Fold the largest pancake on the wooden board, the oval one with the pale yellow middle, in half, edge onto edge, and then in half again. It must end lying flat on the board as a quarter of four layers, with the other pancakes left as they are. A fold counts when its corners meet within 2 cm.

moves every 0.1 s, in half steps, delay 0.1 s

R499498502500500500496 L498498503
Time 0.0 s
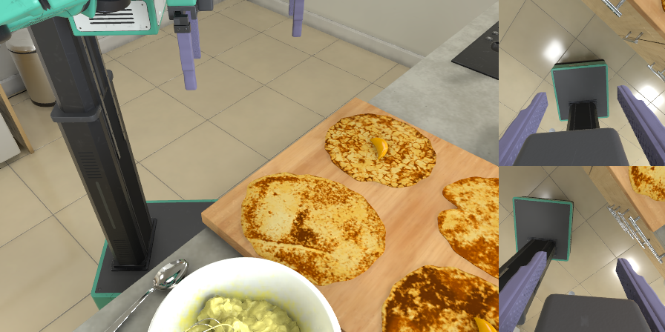C545 R477595404500600500501500400080e420549362 L522604461500600500501500400080e498536531

R514504495500504500500
R535512483500512500489
R557518473497520500500
R576524464497524500494 L500500500
R586528461497528500500
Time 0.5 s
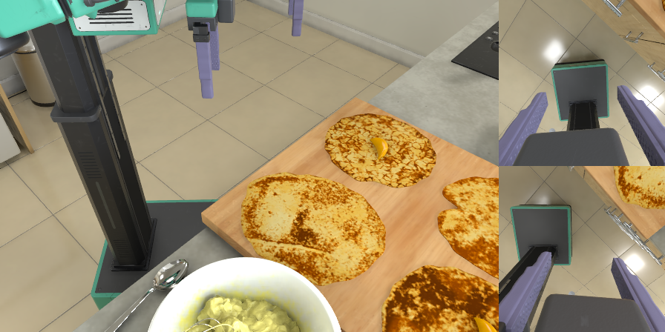C545 R486598399499600499491499400063e426549360 L522603461500600500501500400080e498536531

R585532458496528499494
R583532462497528498500
R581532461497528498493
R581536461496528499500
R583540462496526499495
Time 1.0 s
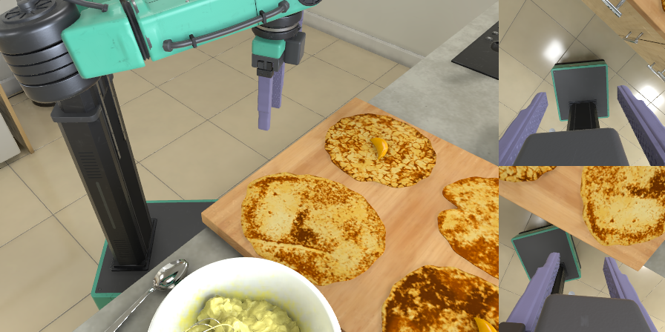C545 R510607388497600498465497406050e446556357 L522604461500600500501500400080e498536531

R582546463497526498500
R579550464495526496495
R573556465495524496500
R565566469497522498500
R549566477497516498500
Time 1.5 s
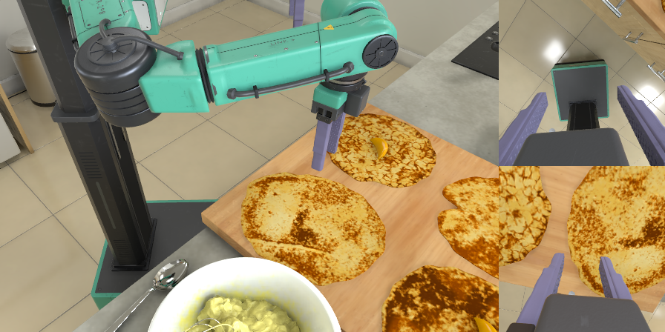C545 R531622377496600497444495417040e463568360 L522604461500600500501500400080e498536531

R528558486497510498500
R511538496
R503514500
hold
hold
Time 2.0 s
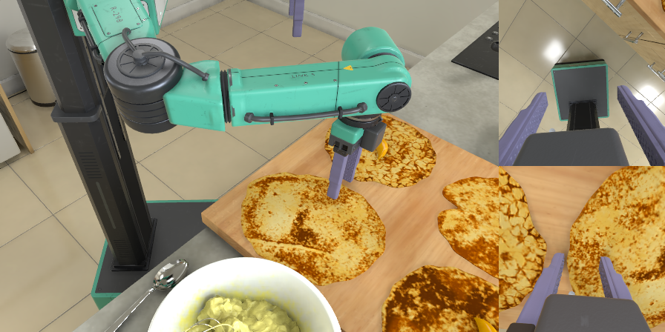C545 R537633374496600496439495421040e468573363 L522604461500600500501500400080e498536531

hold
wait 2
R496496505
hold
R496496502
hold
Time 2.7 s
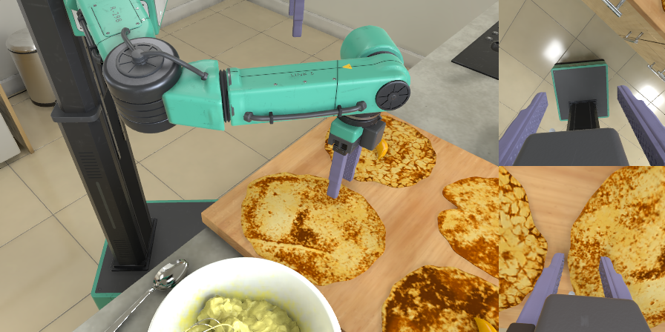C545 R537633375497600496439495421040e468573363 L522604461500600500501500400080e498536531

hold
R498498503
R498502506498502499500
R498506509
R497508508
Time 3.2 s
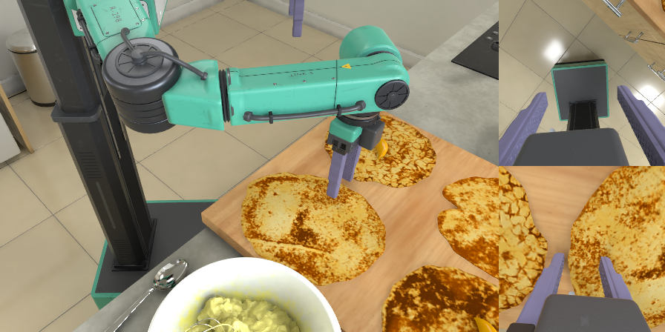C545 R537633375497600496438495422040e468573363 L522604461500600500501500400080e498536531

R496508505
R498508503
R499508502
R499508502
R499498502
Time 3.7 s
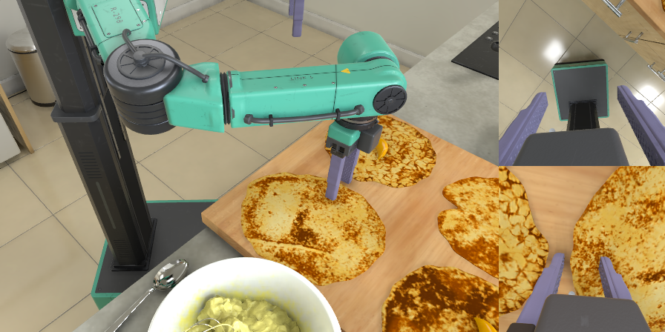C545 R537635376497600496438495422040e468573363 L522603461500600500501500400080e498536531

hold
R499498502
hold
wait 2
R497498500500500500491
R494498498
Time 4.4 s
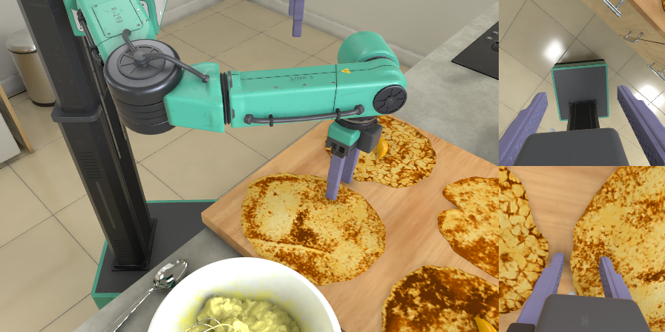C545 R537635376497600496438495422040e468573363 L522604461500600500501500400080e498536531

R494498495500502500483
R494498495
R494498495500500500492
R492498497
R491500496500500500492
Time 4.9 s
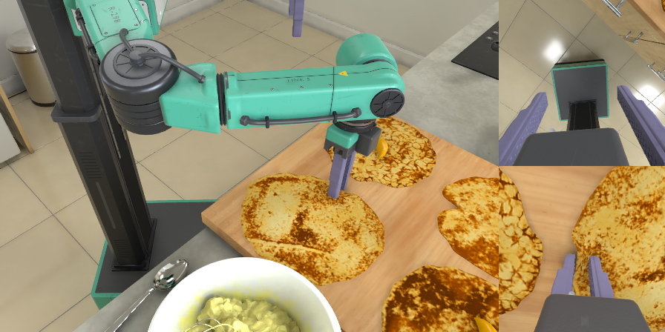C545 R536635374497600496437495422015e467573362 L522604461500600500501500400080e498536531

R492502494500500500492
R492504494500500500495
R492504494
R492504494
hold
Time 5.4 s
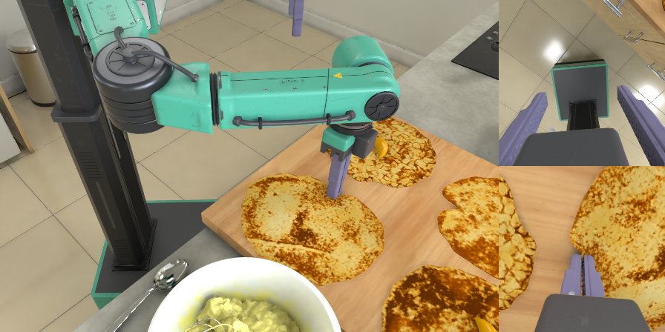C545 R534635373497600496438495422002e465572362 L522604461500600500501500400080e498536531

hold
hold
R492482494500500500500
R486464485501498498500
R479456475502498497500
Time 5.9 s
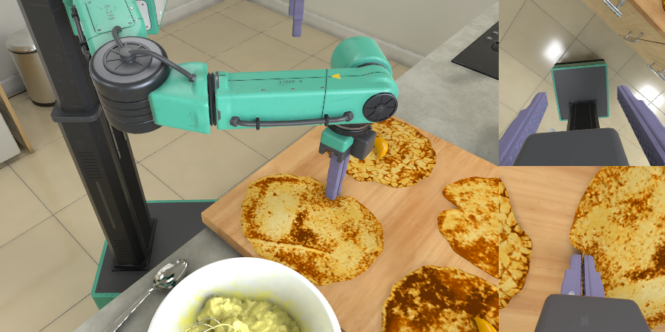C545 R533634372497600496438495422002e464571361 L522604461500600500501500400080e498536531

R469456467505500496500
R461462459505500496500
R455470450505500496500
R453480443504500498500
R452490440504500498500
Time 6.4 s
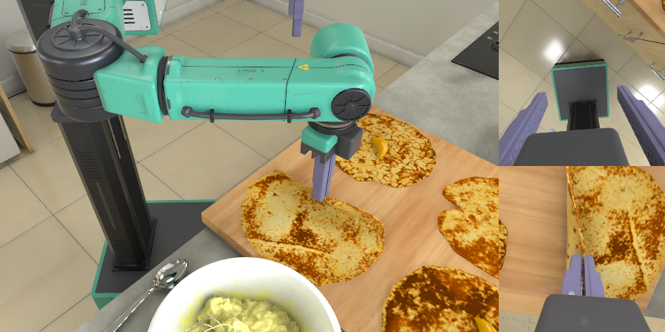C545 R525624361501600500438501421002e453562357 L522604461500600500501500400080e498536531

R451502442505500496500
R453510446505500496500
R460520453505500496500
R466528462505502496500
R475536474504502495500
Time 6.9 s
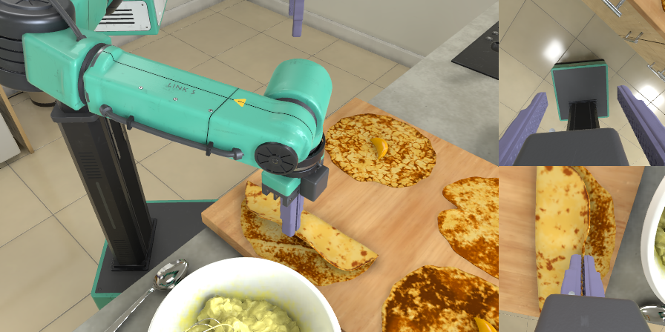C545 R513626346504600505438506422002e441553357 L522604461500600500501500400080e498536531

R485536484502500497500
R492522494
hold
hold
hold
